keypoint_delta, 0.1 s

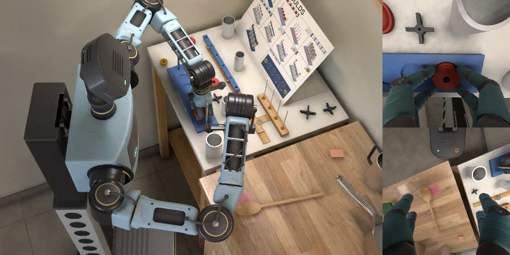R 129 1299 737, 0 100 0, -2 0 100, 112, tips 19 -66 131, 19 66 131, -19 66 131, -19 -66 131. L 40 1517 1016, 0 100 0, 38 0 -93, 35, tips 19 25 131, 19 -25 130, -19 -24 130, -19 24 131. Base. Camera 1550, 0 85 53, 100 0 0

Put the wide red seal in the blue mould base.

R500500500500500500500500500 L500500500495500514506500487t500499500i500502500m500501500r500499500 B500500500
